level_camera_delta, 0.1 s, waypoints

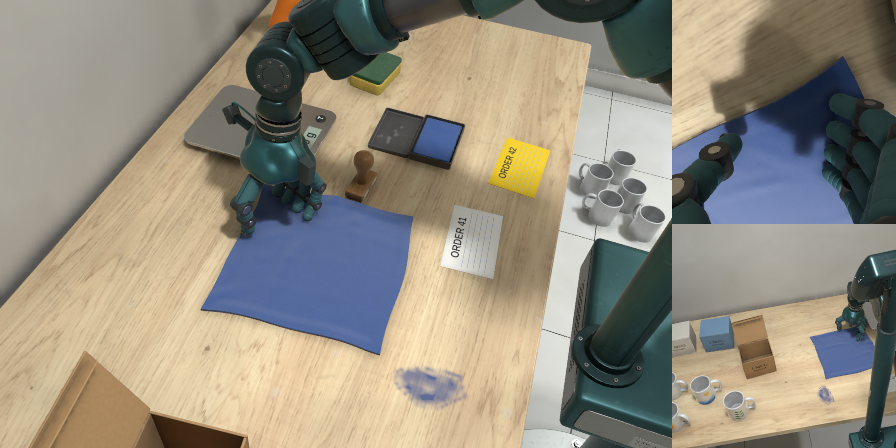R -67 684 627, -9 99 -8, 70 12 71, 68, tips 0 -45 145, 35 42 146, 12 42 147, -12 42 147, -35 42 147. Camera 1510, 3 75 66, 100 -4 0

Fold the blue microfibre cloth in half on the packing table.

R500498500499500500502t500500500i500502500m500503501r500502500l500502500
